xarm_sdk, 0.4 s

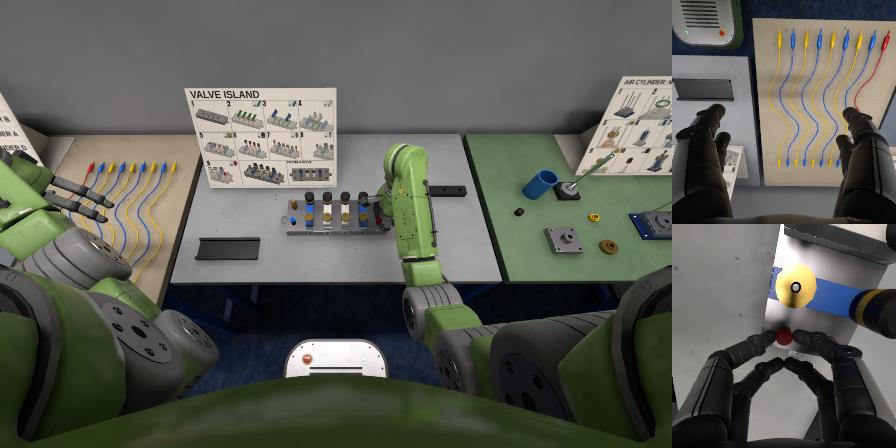R 496 -145 47, 0 2 -100, 96 26 1, 16, tips 19 -15 147, 18 17 146, -18 7 146, -18 -8 146. L 402 576 252, 0 0 -100, 0 100 0, 126, tips 18 74 147, 18 -74 147, -18 -74 147, -18 74 147. Base. Head 0 62. Camera 98 2 768, 47 0 -88, 0 -100 0
right.set_servo_cartesian([495.6, -145.3, 46.7, 179.6, -0.9, 105.3])
right.set_gripper_position(110)
right.move_thumb(18.5, -15.3, 146.6)
right.move_index(18.4, 17.0, 146.2)
right.move_middle(-18.4, 6.7, 146.3)
right.move_ring(-18.4, -7.7, 145.9)
left.set_servo_cartesian([401.7, 575.8, 251.8, 180.0, -0.1, 180.0])
left.set_gripper_position(850)
left.move_thumb(18.4, 74.0, 146.6)
left.move_index(18.4, -74.1, 146.5)
left.move_middle(-18.4, -74.1, 146.5)
left.move_ring(-18.4, 74.1, 146.5)
base.move(0.0, 0.0, 0.0)
head.move(0.0, 62.0)

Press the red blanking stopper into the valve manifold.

right.set_servo_cartesian([495.6, -154.4, 85.2, 179.8, -0.3, 107.3])
right.set_gripper_position(242)
right.move_thumb(18.5, -25.4, 146.9)
right.move_index(18.4, 27.5, 146.5)
right.move_middle(-18.4, 24.3, 146.5)
right.move_ring(-18.4, -23.7, 146.2)
left.set_servo_cartesian([401.9, 575.8, 251.8, 180.0, -0.1, 180.0])
base.move(0.1, 0.0, 0.0)
head.move(0.0, 61.9)
